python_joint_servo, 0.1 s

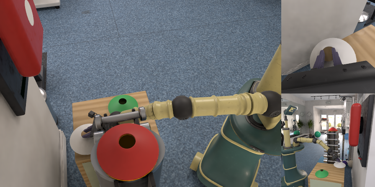R joints 50 81 -22 42 47 11 -25, 511 -712 743, 37 -67 -65, -88 -48 0, 24. Torso joints 580. Camera 920 -115 1840, -55 -35 -76, -54 84 0
arm.servo_j([0.867, 1.416, -0.383, 0.739, 0.824, 0.190, -0.430])
arm.gripper.move(0.024)
torso.move(0.580)

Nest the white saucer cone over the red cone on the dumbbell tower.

arm.servo_j([0.858, 1.379, -0.394, 0.767, 0.818, 0.206, -0.421])
arm.gripper.move(0.030)
